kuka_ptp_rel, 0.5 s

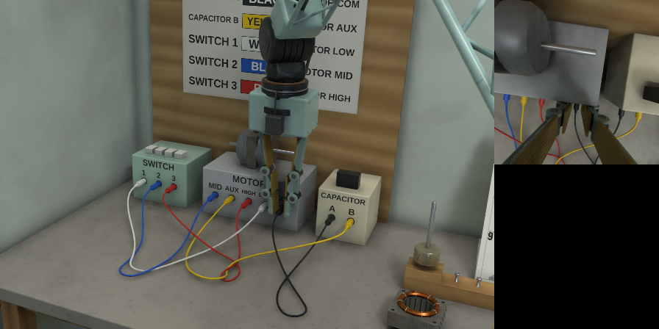R joints 51 47 83 -2 48 40, 588 -717 69, 0 -5 -100, -100 0 0, 24. Torso joints 9. Camera 235 325 545, 36 -87 -34, -92 -39 3

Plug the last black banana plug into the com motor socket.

PTP_REL {A1 -1.53, A2 -3.29, A3 -0.53, A4 0.12, A5 3.68, A6 1.35}
GRIP(64.0)
